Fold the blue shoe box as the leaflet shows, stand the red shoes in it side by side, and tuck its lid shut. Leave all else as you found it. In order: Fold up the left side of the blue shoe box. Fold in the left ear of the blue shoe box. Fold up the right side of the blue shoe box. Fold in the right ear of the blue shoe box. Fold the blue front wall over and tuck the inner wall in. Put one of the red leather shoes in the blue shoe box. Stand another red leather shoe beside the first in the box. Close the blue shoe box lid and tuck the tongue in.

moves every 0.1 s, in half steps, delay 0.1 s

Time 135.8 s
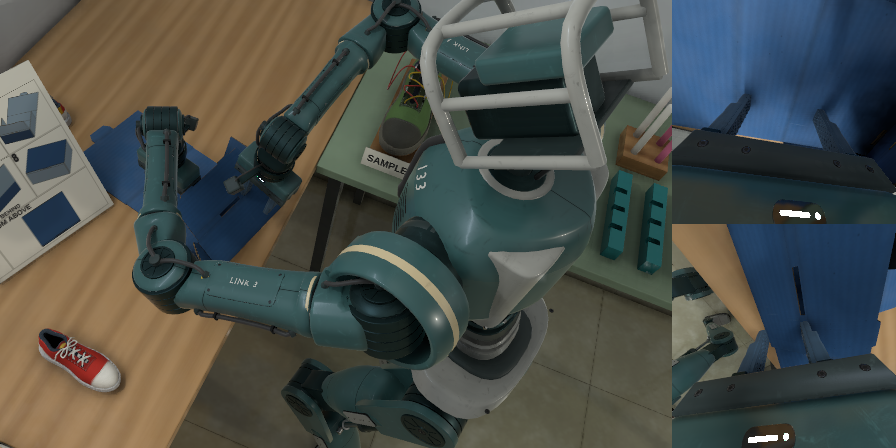C556 R497749423486599509419483557043e551678473 L456761428500600501581500441088e469701355

R505520496491500486500
R506518495493498488500
R503516497494498492500
hold
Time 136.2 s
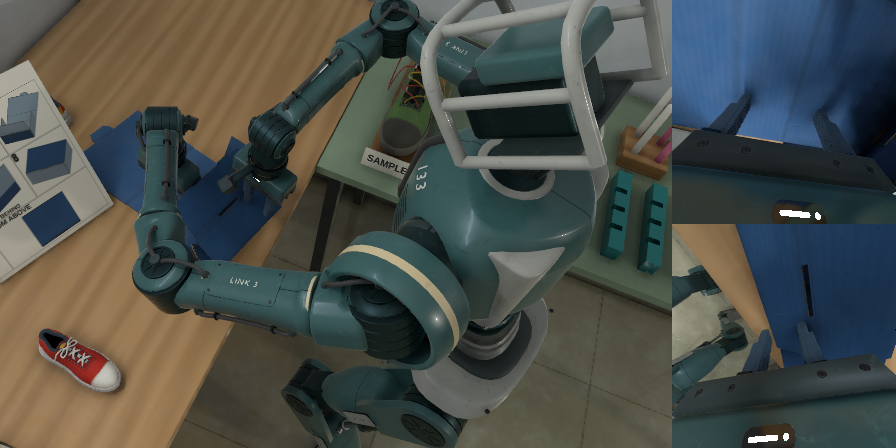C556 R498751423493600504418492557037e551680473 L456761428500600501581500441088e469701355

hold
hold
hold
R504508502500500497496
R505506503503500500489
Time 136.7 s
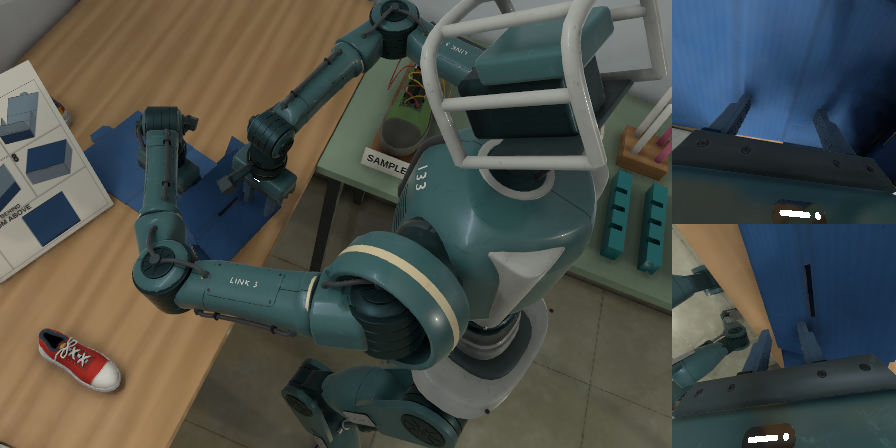C556 R498752422494600503418493557037e551681473 L456761428500600501581500441088e469701355

R503502503508500509500
R501498502511500520492e504484505
R500498503513500525500
R501498502511498530492
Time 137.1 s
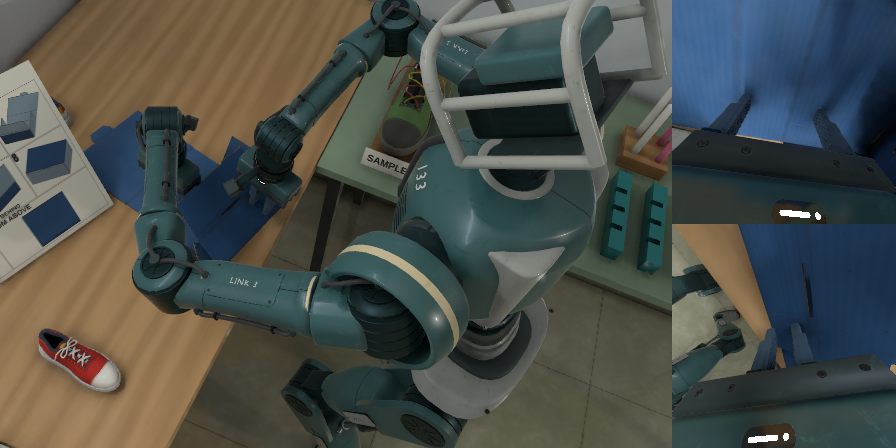C556 R499751422484598509419482556018e552678474 L456761428500600501581500441088e469700355

R501496502513496531500
R503494497513496531497 L500530497
R503494497513496531500e499492498
R502496496511496530500
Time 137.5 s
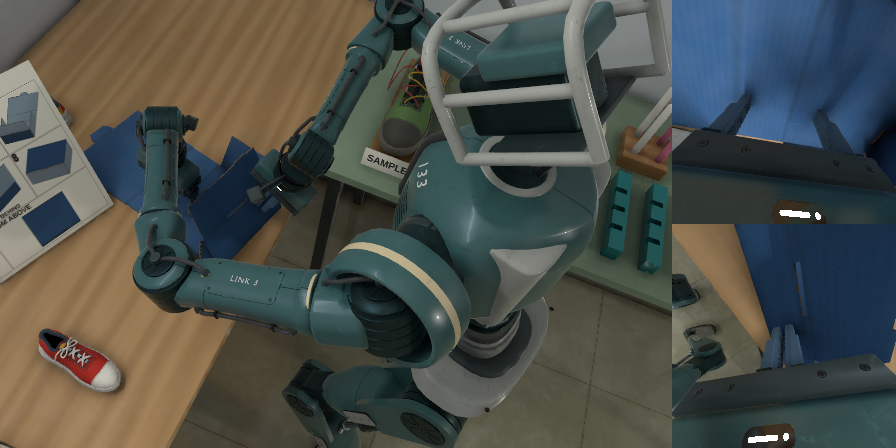C556 R500750422461591517425458552004e553677476 L456761428500600501581500441088e469700355

R500498497507498518500e508536506
Re521576513 L500528497
Re530592511
Re531590503
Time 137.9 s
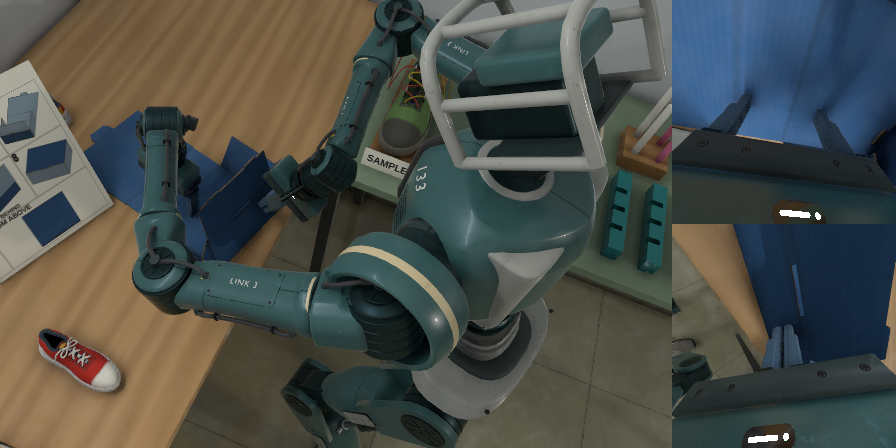C556 R500749421451585520430448549003e557689477 L456761428500600501581500441088e469701355

Re532590495
Re531588490
Re532586482
Re532584476
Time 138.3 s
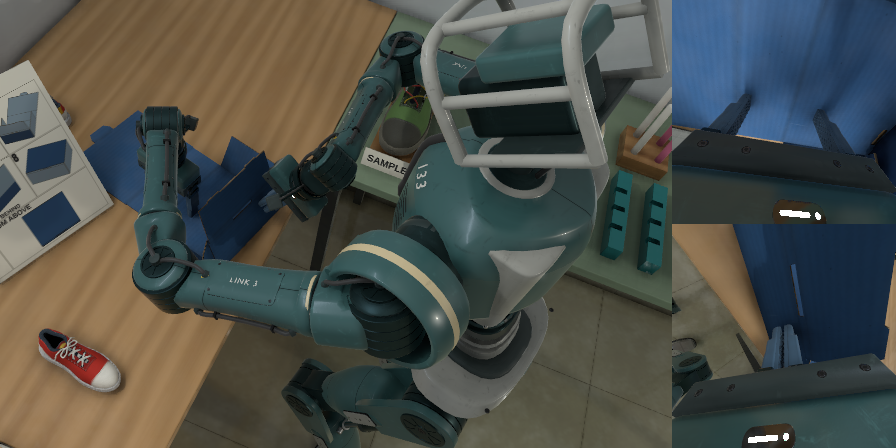C556 R500749421451585520430448549004e563707475 L456761428500600501581500441088e469701355

Re531580469
R496504501e531578462
Re531574456
Re530568452
